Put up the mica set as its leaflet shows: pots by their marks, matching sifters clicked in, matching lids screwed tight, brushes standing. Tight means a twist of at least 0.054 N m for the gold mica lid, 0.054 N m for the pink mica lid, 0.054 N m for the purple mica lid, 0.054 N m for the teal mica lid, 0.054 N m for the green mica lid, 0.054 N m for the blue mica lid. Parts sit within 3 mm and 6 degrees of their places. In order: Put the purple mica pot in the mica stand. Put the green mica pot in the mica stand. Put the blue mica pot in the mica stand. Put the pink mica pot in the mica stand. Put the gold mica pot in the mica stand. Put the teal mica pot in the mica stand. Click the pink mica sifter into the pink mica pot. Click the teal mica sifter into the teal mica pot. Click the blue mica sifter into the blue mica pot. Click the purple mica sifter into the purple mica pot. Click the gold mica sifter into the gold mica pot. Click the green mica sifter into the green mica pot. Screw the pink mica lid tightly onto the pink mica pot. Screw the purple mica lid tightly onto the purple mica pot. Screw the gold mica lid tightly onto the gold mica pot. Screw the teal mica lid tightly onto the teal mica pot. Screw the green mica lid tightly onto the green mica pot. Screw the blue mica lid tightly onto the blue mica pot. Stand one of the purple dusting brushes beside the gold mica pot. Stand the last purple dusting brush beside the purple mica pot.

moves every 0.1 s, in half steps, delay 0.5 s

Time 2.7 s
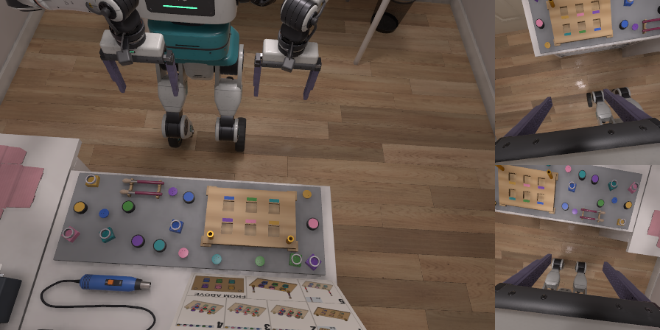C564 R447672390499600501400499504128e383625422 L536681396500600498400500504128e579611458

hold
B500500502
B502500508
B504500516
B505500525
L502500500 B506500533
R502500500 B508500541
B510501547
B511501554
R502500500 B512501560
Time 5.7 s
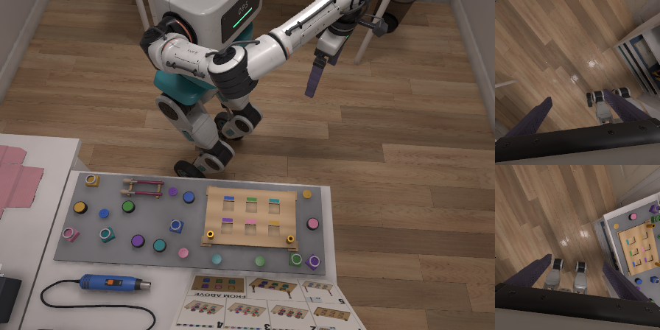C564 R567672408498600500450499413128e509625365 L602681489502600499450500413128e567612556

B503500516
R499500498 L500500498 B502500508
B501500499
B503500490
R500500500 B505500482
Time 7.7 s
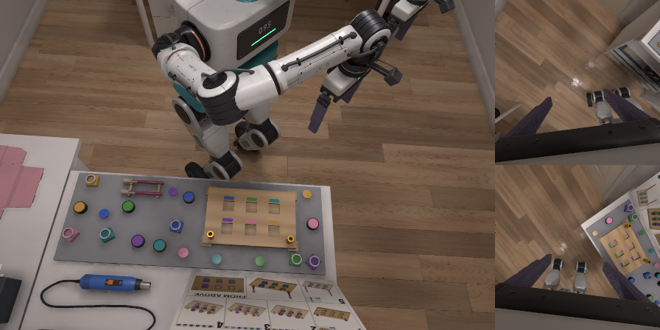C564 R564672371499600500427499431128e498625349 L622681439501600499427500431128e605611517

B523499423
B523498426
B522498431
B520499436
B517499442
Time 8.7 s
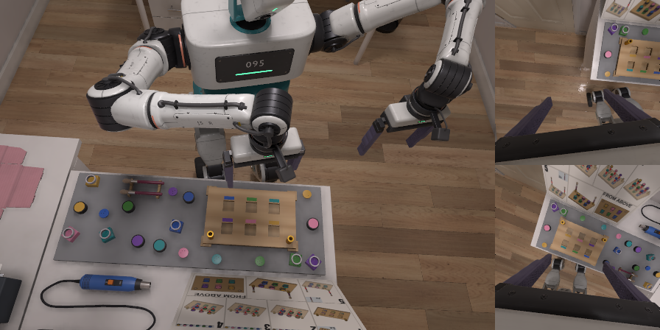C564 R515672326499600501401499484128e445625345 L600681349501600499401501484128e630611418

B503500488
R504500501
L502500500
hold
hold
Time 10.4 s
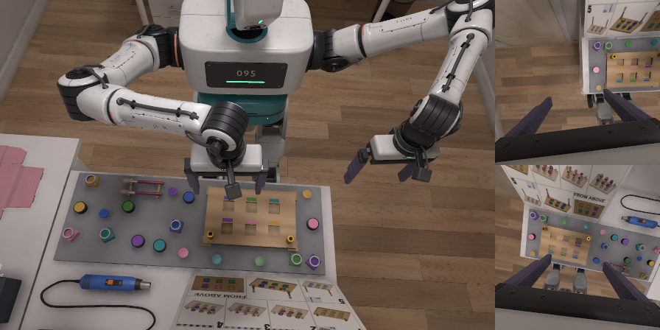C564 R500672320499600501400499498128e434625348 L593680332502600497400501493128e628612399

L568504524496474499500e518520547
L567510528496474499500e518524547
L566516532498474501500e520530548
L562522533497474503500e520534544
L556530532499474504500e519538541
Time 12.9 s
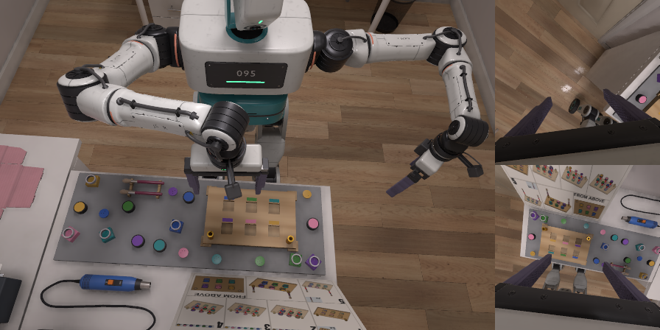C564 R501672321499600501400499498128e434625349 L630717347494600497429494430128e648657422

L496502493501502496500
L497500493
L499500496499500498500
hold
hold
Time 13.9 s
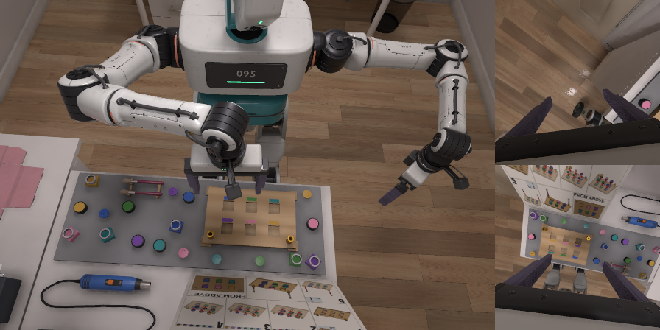C564 R500672321499600501400499498128e434625349 L627720342501600499427500432128e648660414

R391494526e402500542 L418500429500500500460
R377496533 L407498423500500500460
R373502534e395518560 L400500417500502500463
R376510530e403516570 L399500414
R379530527e410530569 L399500416500500500500
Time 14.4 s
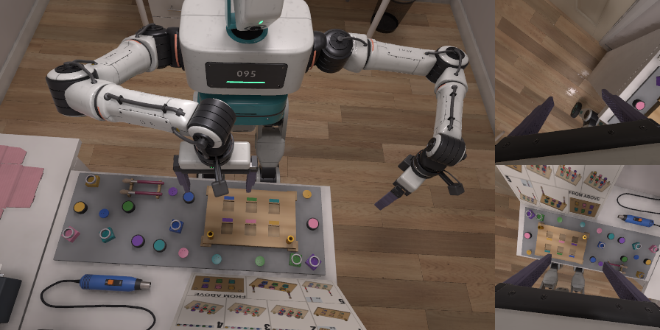C564 R493672322499600501400499498128e429624351 L621720337501600499427500432109e648661409

R381550525e414550568 L398498418
R392570522e425560564 L398502420
R413578519e441558558 L401512423
R445570514 L411534432
R473556508 L425554443
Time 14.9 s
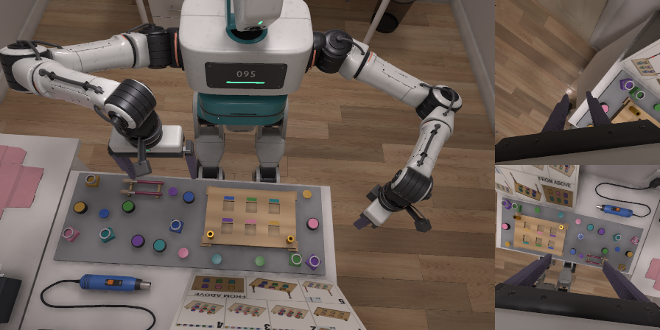C564 R457675331500600501400500498128e396629370 L592720313501600500426501432043e634666373

R491534502 L453564462
R498516500 L480562479
R500506498 L498544491
L500524498
L502508499
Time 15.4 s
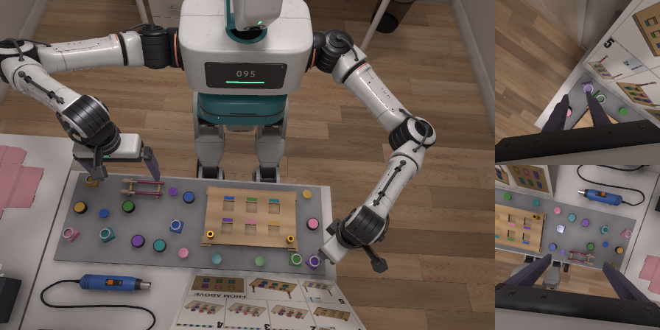C564 R437693335500600501400500498128e382643383 L567726294502600501427502432043e611669352

hold
R500498500
hold
hold
hold
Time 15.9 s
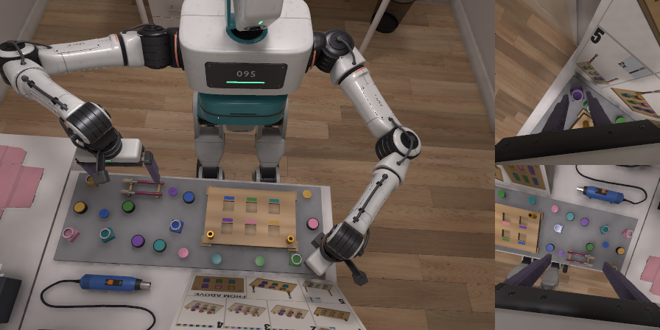C564 R437695335499600501400499498128e382644383 L564736291501600500426501432043e608673351

L500506498500494500500e500496500
L500512498500488500500
L499520498500490500500
L499528498
L500522498
L500512500498500500481
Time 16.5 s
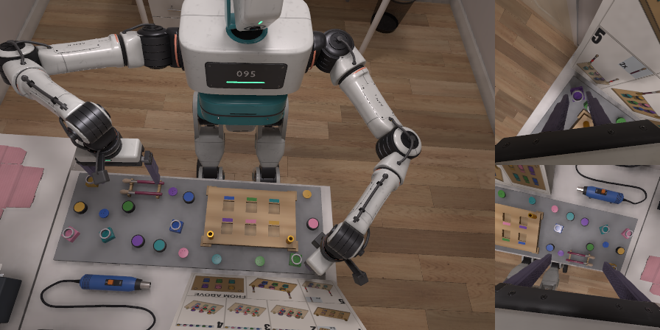C564 R437695335499600501400499498128e382644383 L564736291501600500427501432043e608673351

L500506502
hold
hold
hold
hold
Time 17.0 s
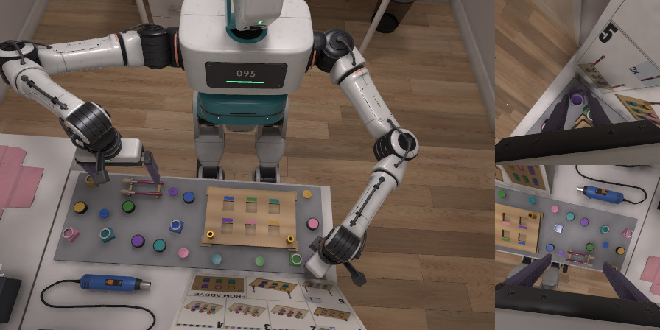C564 R437695335499600501400499498128e382643383 L564742290501600499431501428043e608675352

hold
L500490500
L498476500
L498446500
L494424501502502500500
L480432508502508500500
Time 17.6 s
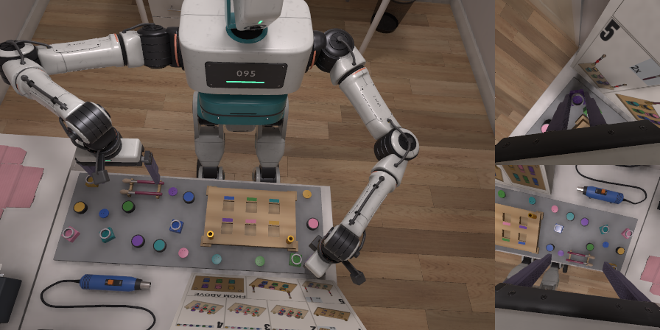C564 R437695335499600501400499498128e382643383 L564742291501600499431500428033e608675352

L457454518502514500500
L426476528501526502500e477488486
L400492534503536505500e461494481
L384502540503542505500
L379504543503546505500
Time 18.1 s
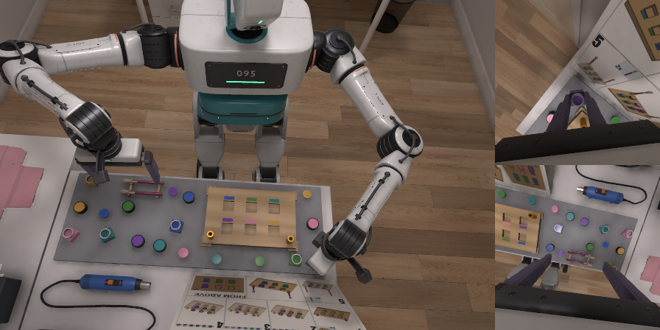C564 R437695335499600501400499498128e382643383 L563730291501600499430500429033e608671351

L378502545503546505500
L378498545503546505500
L376500547501544506500e422496482
L378506545501542506500
L399516538501536506500
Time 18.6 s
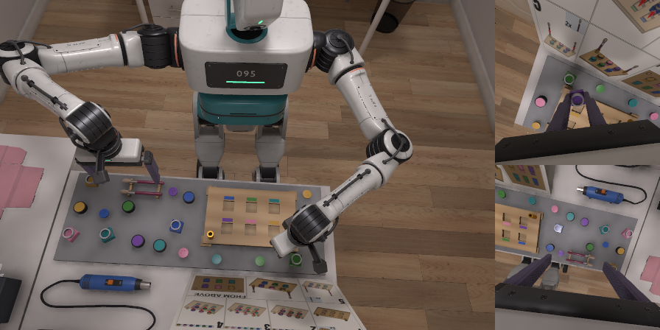C564 R437695335499600501400499498128e382644383 L535726301498600502410499457033e596669345

L424528527501528504500
L460540513499516504500
L486546505500506502500
L499532504
L501514502
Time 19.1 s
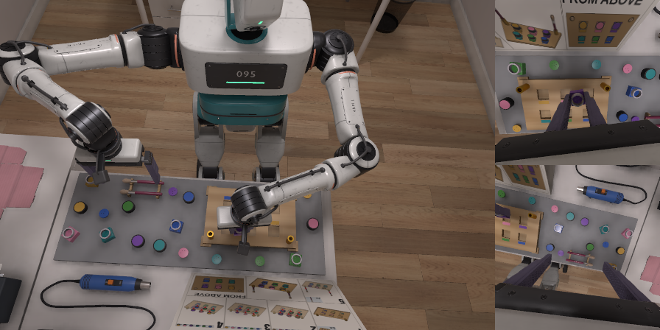C564 R437695335499600501400499498128e382644383 L506727312496600504400496493033e578669341

hold
hold
hold
hold
hold
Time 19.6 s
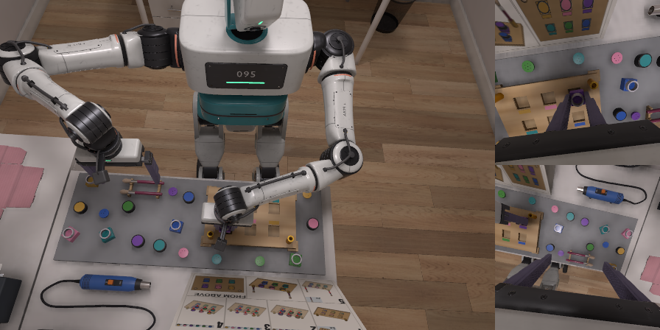C564 R437695335499600501400499498128e382644383 L498736315494600505400494504033e570674342

L502500500
L506502501
L506506501
L504508501
L500506500
L500506500
L502504499
L505504497
L505502497497500497500
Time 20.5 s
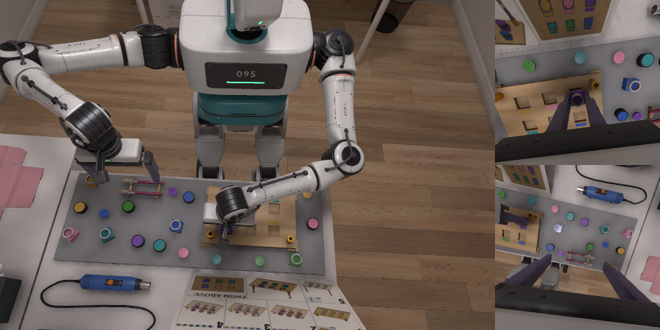C564 R437695335499600501400499498128e382644383 L499736315494600505400494503033e572675342

L502504499495500495500
L502506500494500492500
L501508502494500492500
L500510502493500494500
L500510502
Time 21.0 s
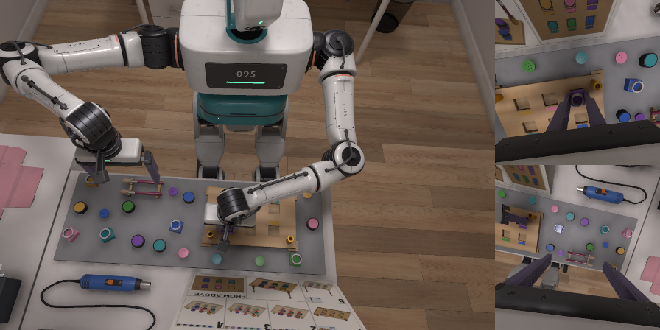C564 R437695335499600501400499498128e382644383 L500738315494600505400494504033e572676342

L500508502
hold
hold
L500502502500500500515
L500502502500500500512
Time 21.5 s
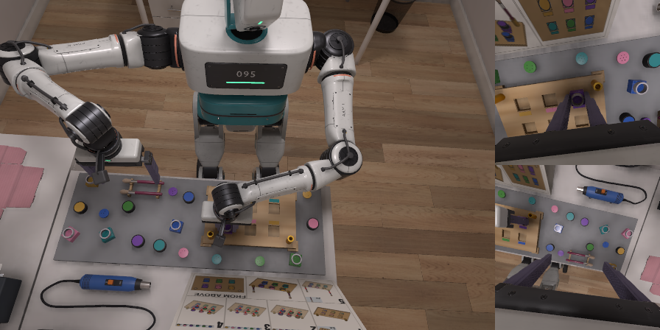C564 R437695335499600501400499498128e382644383 L500740315500600498400500504033e570676342

hold
hold
hold
hold
L500494500
L500482500
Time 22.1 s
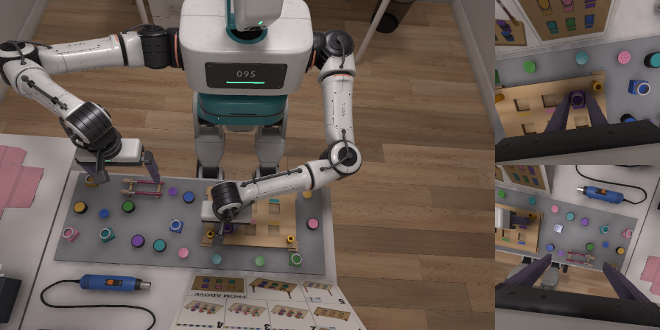C564 R437695335499600501400499498128e382644383 L500740315500600498400500504047e570676342

L500468498
L500458498
L509462496500500498504
L527478490500502498500
L555494476500504500500e545490500
L585500461502506500500e568494506
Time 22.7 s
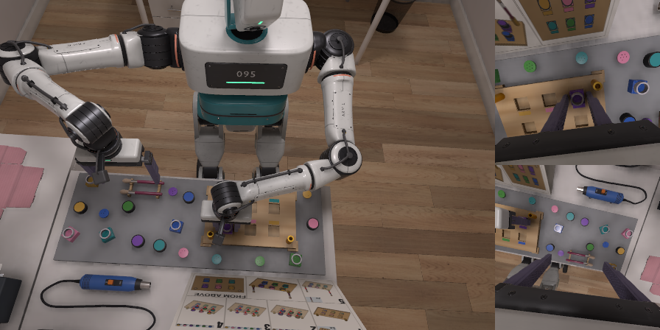C564 R437695335499600501400499498128e382644383 L500738315500600498400500504045e570674342

L608500452502506500500e582496511
L620500446500506500500e585496516
L620498444500508500500e576494518
L614496443500508500500e560490516
L601498448500506498500
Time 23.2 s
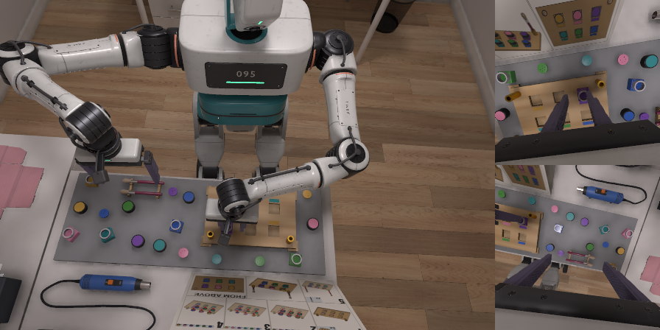C564 R437695335499600501400499498128e382644383 L506731313500600498400501505049e575671341

L586500459499506498500
L564508474
L536520486
L514526495
L502520499
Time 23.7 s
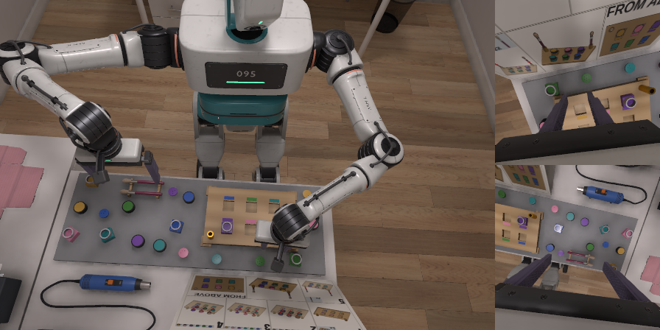C564 R437695335499600501400499498128e382644383 L537731298499600499401499512049e595669345

L500510500500500500500
hold
hold
hold
L500500500
